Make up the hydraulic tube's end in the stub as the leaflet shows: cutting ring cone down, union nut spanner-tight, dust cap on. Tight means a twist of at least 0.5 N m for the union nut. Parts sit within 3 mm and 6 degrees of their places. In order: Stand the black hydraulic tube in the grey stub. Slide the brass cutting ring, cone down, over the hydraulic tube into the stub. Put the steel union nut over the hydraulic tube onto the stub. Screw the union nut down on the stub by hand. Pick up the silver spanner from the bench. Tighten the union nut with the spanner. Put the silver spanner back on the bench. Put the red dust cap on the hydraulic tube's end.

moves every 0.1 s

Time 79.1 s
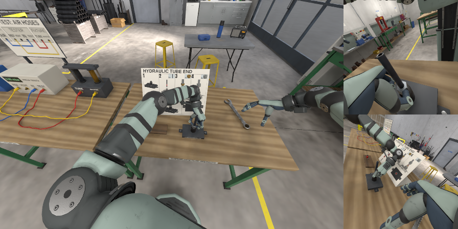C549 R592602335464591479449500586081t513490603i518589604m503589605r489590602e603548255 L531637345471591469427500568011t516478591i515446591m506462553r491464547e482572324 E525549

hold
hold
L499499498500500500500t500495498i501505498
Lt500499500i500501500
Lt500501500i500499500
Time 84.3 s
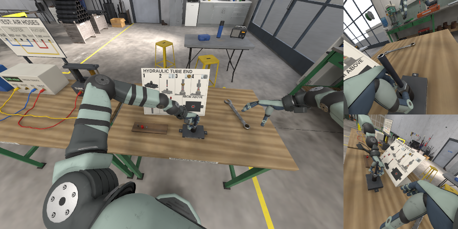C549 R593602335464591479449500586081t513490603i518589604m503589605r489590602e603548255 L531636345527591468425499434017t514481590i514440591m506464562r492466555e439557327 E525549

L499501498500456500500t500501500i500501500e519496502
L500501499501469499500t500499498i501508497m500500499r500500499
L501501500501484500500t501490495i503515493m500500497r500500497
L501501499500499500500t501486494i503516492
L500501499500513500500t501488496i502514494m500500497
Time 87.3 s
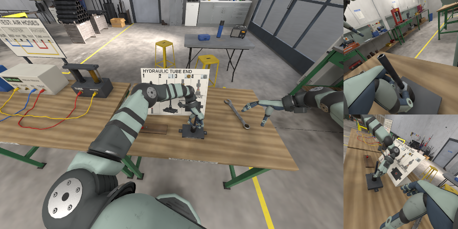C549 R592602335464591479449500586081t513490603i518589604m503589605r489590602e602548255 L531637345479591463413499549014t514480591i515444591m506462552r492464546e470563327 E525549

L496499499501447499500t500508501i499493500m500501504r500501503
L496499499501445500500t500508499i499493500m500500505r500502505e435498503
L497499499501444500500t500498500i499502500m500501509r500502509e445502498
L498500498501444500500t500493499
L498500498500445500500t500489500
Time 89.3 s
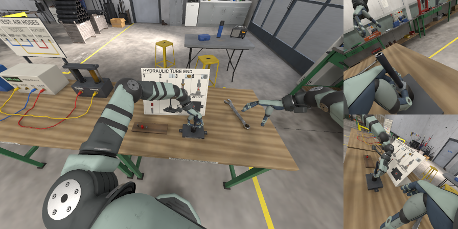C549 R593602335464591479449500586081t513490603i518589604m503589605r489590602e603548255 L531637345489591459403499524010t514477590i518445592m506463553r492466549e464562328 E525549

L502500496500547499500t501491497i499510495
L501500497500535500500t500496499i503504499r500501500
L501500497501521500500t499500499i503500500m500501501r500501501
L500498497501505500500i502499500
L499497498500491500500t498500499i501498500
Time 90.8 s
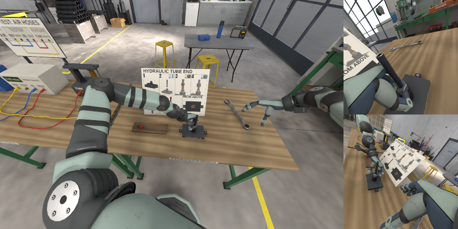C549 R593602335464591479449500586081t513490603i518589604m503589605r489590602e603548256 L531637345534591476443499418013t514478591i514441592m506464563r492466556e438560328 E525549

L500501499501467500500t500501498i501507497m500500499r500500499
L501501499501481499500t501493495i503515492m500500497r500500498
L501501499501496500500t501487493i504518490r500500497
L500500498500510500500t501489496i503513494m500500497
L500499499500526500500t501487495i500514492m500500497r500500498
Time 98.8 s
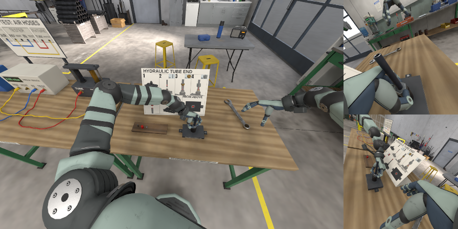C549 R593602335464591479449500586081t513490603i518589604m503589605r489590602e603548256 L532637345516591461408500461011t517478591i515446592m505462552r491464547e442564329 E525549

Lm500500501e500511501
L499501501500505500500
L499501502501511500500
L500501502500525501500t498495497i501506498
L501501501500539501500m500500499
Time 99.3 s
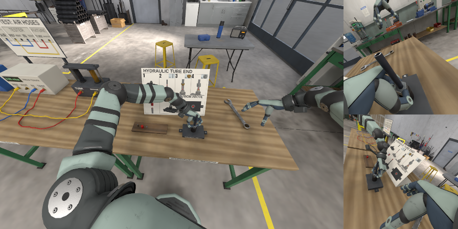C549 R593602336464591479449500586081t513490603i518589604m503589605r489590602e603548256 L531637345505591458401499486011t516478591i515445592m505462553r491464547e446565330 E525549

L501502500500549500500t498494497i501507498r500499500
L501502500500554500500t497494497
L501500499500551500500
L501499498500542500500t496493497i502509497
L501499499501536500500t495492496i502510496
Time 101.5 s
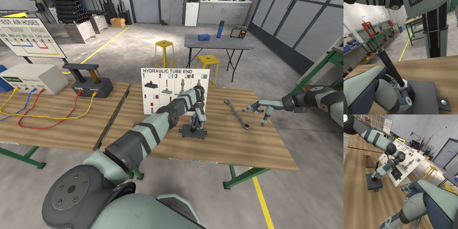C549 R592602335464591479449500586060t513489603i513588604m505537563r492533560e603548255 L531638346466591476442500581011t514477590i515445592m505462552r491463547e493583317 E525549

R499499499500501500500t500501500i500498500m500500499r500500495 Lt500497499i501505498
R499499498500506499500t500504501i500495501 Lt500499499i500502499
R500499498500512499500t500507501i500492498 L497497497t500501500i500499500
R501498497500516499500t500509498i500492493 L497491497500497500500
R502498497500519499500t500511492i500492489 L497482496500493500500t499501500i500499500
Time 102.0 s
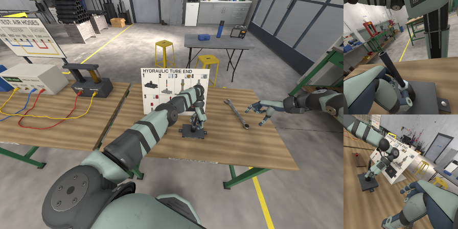C549 R593602335461591486466500594045t513498604i513575602m505537563r492533555e605546250 L531636346466591474439500580013t514478590i514443593m505462552r491463547e492581318 E525549

R501498497500520498500t500511488i500493487 L496471495501489500500t500501500i500499500e478451515
R500498497500519498500t500510489i500492492 L495465496501486500500t500503500i500496499m500501502r500501502e474455512
R500498498501519498500t500510493i500496496 L495462496500485499500t499507501i499494499m500501506r500501504
R501499498500520498500t500504497i500496499 L496462497499484500500t499509501i499492499m500501507r500501504
R501499498500520498500t500502499i500496500 L497464498499484500500t500506500m500501506r500501505
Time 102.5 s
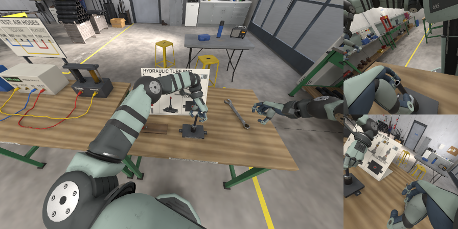C549 R594602335462592500502501600027t513512591i513566592m505537563r492533555e610543241 L530618344474591467421499561023t513486591i514436592m505464558r491465551e478556324 E525549

R501499498500519498500t500503499 L496465499500484500500m500500504
R501499498500519499500t500506499i500496499m500500499 L491473499500483500500m500500503r501501504
R500499498500519499500t500501500i500499500 L485481499500482500500
R499498498500519498500t500501500i500498499 L480488500500481499500
R499498498500520498500t500499500i500501500 L478492501500481499500
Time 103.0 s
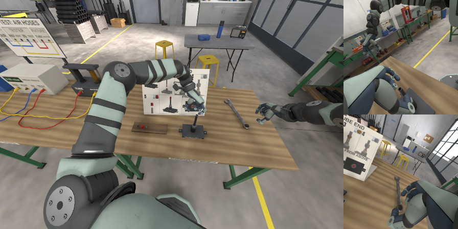C549 R595602335466593512533501594022t513515591i514563591m505537562r492533555e610540237 L525607344485591461407500535025t514487591i513434591m505464562r492466555e459546325 E525549

R500498499499520498500 L477494501500482500500
R501499499499519499500 L478494501500482500500
R502499498499519499500e493496510 L479495500500482500500
R501499498499520499500 L479495500500482500500
R501499498499520498500 L479495500500482500500
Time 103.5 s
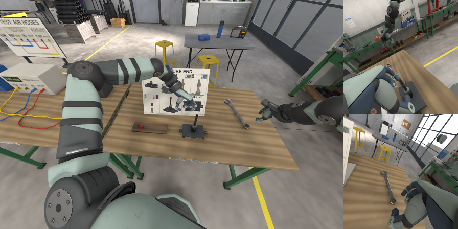C549 R597601335474594521565501576023t513515590i514564591m505537562r492533555e606537240 L515604345499591458400500502025t514487591i513434591m505464562r492466555e437545323 E525549

R501499498499519498500 L478494500500481500500e463508493
R500499498499519499500 L478495500500481500500e465509491
R501499498499520499500 L478495500500482500500
R501499498498520499500 L479495500500482500500
R502499499498520500500 L479494500500482500500
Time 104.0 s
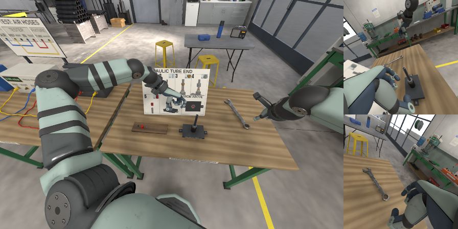C549 R598601335486595527589501545023t513515590i514564591m505537562r492533555e598532248 L503601346514591461406500465025t514487591i513434591m505464562r492466555e418548317 E525549

R501500499499519500500 L481495500500484500500
R502499498499519499500 L484496500500486500500
R502499498498520499500e475497522 L491498499500492500500
R502500498498520500500e469494522 L497499498500497500500
R502500499499520499500e466494521
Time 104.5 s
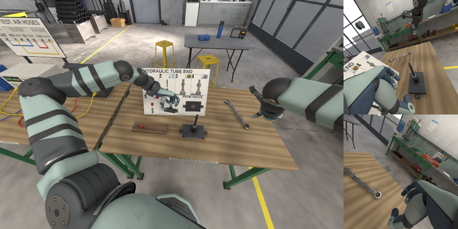C549 R599601335496596528599501510023t513515590i514564591m505537562r492533555e586530259 L498601346521591464413500450025t514487591i513434591m505464562r492466555e409551312 E525549

R502499499499519499500e465496520 L501499499
R501498498499517499500
R501498498499515500500e474503515
R501500498499509500500
hold
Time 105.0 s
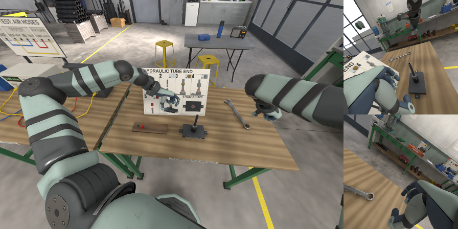C549 R600600335504596526599500486023t513515590i514564591m505537562r492533555e572529266 L498600346521591463413500450025t514487591i513434591m505464562r492466555e409550311 E525549

hold
hold
hold
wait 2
L501499498
hold
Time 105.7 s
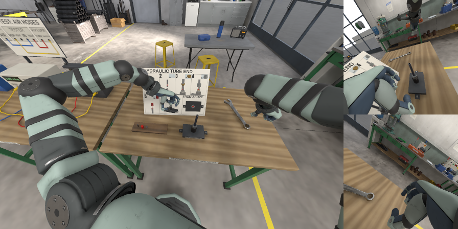C549 R600601335504596526599500486023t513515590i514564591m505537562r492533555e572529266 L498600346521591463413500450025t514487591i513434591m505464562r492466555e409550312 E525549

hold
hold
B500498503
B501492515
B501483532
B502475548
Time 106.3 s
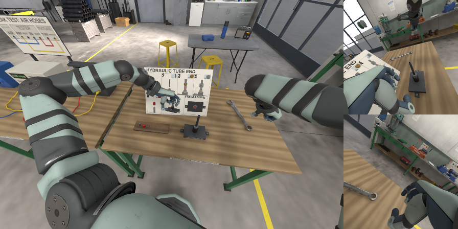C549 R600601334504596526599500486023t513515590i514564591m505537562r492533555e573529266 L498600346521591463413500450025t514487591i513434591m505464562r492466555e410550311 E525549

B503468559
B504464566
B504464567
R500500499 B504467563
B503472554
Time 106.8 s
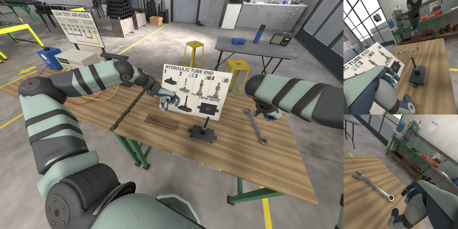C549 R600601335504596526599500486023t513515590i514564591m505537562r492533555e572529268 L498600346521591464413500450025t514487591i513434591m505464562r492466555e409550310 E525549

B502478541
B501487523
hold
hold
hold
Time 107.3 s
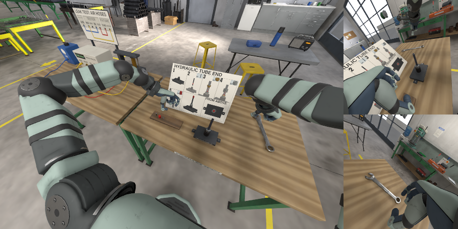C549 R600601335504596526599500486023t513515590i514564591m505537562r492533555e571529267 L498600346521591464413500450025t514487591i513434591m505464562r492466555e409550312 E525549

hold
hold
hold
hold
hold
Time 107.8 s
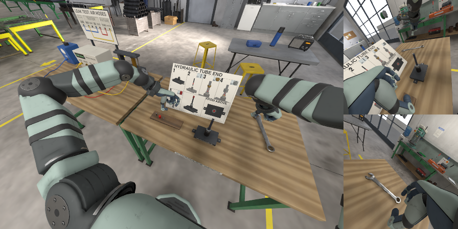C549 R600601334504596526599500486023t513515590i514564591m505537562r492533555e572529266 L498600346521591463413500450025t514487591i513434591m505464562r492466555e409550312 E525549

hold
R505505500e498503503
R512511502e498506505
R521519504
R529525506
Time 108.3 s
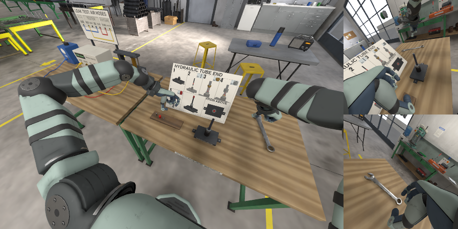C549 R605605336504596526599500486023t513515590i514564591m505537562r492533555e573531268 L498600346521591463413500450025t514487591i513434591m505464562r492466555e410550312 E525549

R534531508
R536533509
R535533509
R535532508 L500499498
R535532507
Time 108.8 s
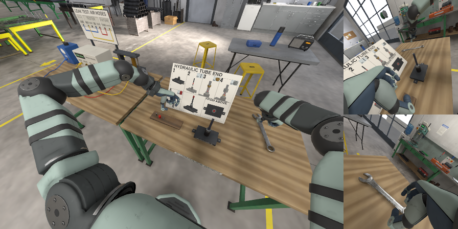C549 R621620341504597526599500486023t513515590i514564591m505537562r492533555e579547274 L498600346521591463413500450025t514487591i513434591m505464562r492466555e409550311 E525549

R535532507
R533531507500500500500
R528527506
R521520504
R513512502
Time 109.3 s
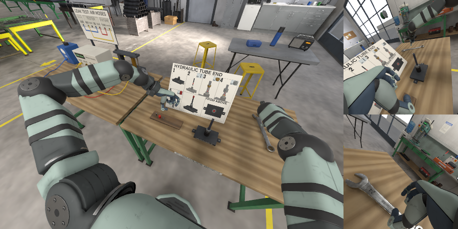C549 R637637345503597525599500486023t513515590i514564591m505537562r492533555e580570279 L498600346521591464413500450025t514487591i513434591m505464562r492466555e409550311 E525549

R505505500
R501501498
hold
hold
hold
hold
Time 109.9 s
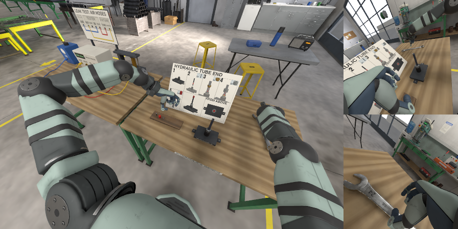C549 R640639347504597525599500486023t513515590i514564591m505537562r492533555e579575279 L498600346521591463413500450025t514487591i513434591m505464562r492466555e409550311 E525549

R499499496
R499499495
R499499495
hold
hold
hold
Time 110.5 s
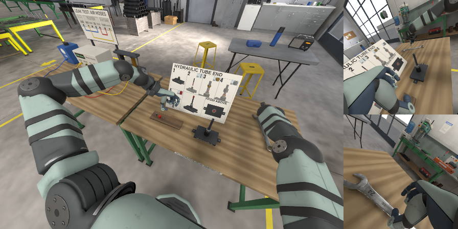C549 R640639346504597526599500486023t513515590i514564591m505537562r492533555e580573279 L498600346521591463413500450025t514487591i513434591m505464562r492466555e409550311 E525549

R500507497t500502500i500498500
R499516497t500503500i500497500
R499523497t501510498i501490497m500500498r500501498
R499524497t501501500i500499500m500500501r500501500
R498521497t501505499i501495499m501500500r500500499
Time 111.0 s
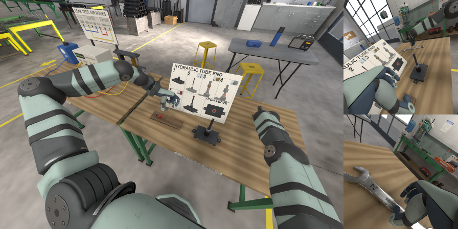C549 R640648346504597525599500486013t514521590i514557590m505537561r492534554e578582279 L498600346521591463413500450025t514487591i513434591m505464562r492466555e409550311 E525549

R499514497t500496501i499504502m500500501r500500501
R499510497
R499509496r500500501
R499507497
R499503497
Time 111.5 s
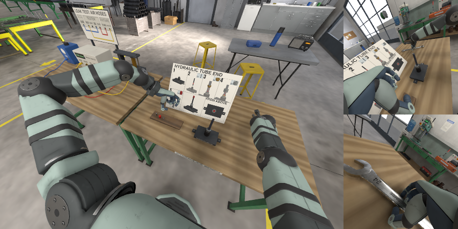C549 R640653346504597526599500486018t514518590i514560591m505537562r492534555e577589279 L498600346521591464413500450025t514487591i513434591m505464562r492466555e409550312 E525549

hold
Rt500501501i500499501
Rt501504501i501496501
hold
Rt501504500i501495500
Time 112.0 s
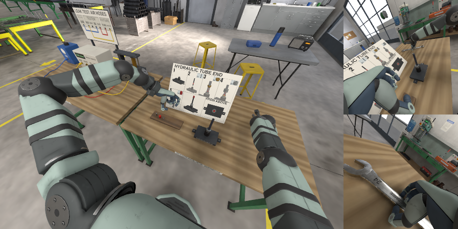C549 R640653347504597526599500486015t514520590i515557592m505537562r492534555e578589279 L498600346521591464413500450025t514487591i513434591m505464562r492466555e410550312 E525549

Rt500503500i500495500
Rt500503500i499499500
Rt500503499i500496498
Rt501512496i502488494m500500498r500500498
Rt502519492i504481489m500500497
Rt502520491i504480488r500500497
Rt502521490i504480488m500500497
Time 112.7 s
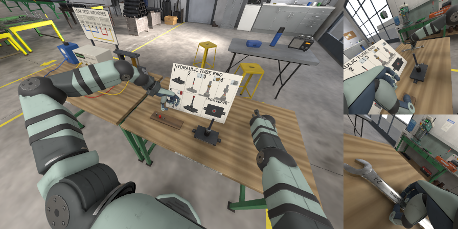C549 R639653346504597526599500486010t515523589i515553590m505537559r492534553e578589278 L498600346521591463413500450025t514487591i513434591m505464562r492466555e410550312 E525549

Rr500500498
R501501496500501500500m500500497r500500498
R505500495504501500500r500500498e505492500
R503497495507500499500
R501494495507500498500i504479488m501500498r500500498
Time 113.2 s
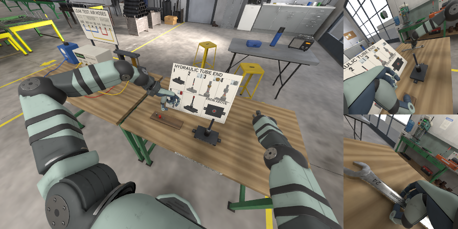C549 R640653346504595532599500485009t515524590i515554591m505537556r492534550e580584278 L498600346521591463413500450025t514487591i513434591m505464562r492466555e409550311 E525549

R497490496507499498500
R496487496509499499500
R494487496509498499500i505478486m500501498r500501498
R492489491506494499500
R488492487503490500500
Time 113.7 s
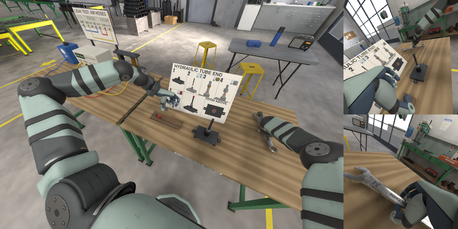C549 R638649344505590543599500490010t514524590i515554592m506538553r492535548e590567273 L498600346521591463413500450025t514487591i513434591m505464562r492466555e409550311 E525549

R485493484501489501500
R484495482500488500500t502520489r500501499
R484494482500488500500
R483495482500487500500
R483494483500487500500
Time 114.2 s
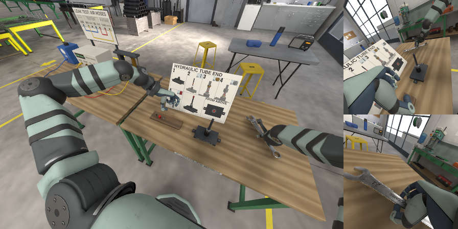C549 R628646335494590543599500514010t514524590i515554592m506538553r491536547e598555263 L498600346521591463413500450025t514487591i513434591m505464562r492466555e409550311 E525549

R483495482500487501500
R484495482500487501500
R484495482501487500500
R483495482501487500500
R482495483500487500500e510493482
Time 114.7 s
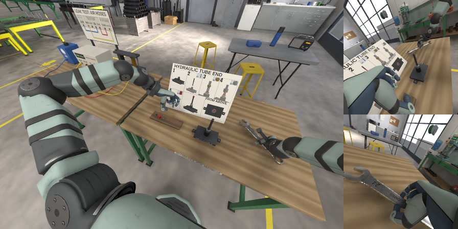C549 R619644326484590541593500537010t514524590i515554592m506538553r491536547e603547254 L498600346521591463413500450025t514487591i513434591m505464562r492466555e409550312 E525549

R483495483500488501500e510494482
R484494483500488501500
R484494483500487500500
R483494484500487500500
R483494486500487500500
